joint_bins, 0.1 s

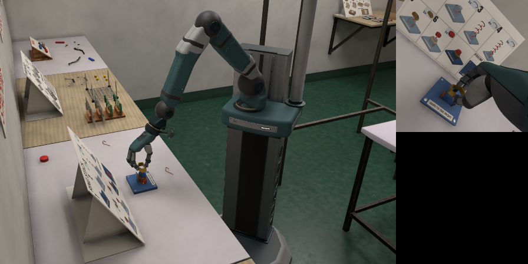R joints 36 33 122 -12 5, 484 -289 87, 3 4 -100, 77 -64 0, 22, tips 16 28 124, 22 64 126, 4 65 125. Torso joints 705. Base. Camera 1541 435 916, -80 -37 -47, -42 91 2

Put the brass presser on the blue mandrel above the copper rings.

128 130 128 126 128 17 128 128 128 128 128 128 128 128 128 128 128 128 128
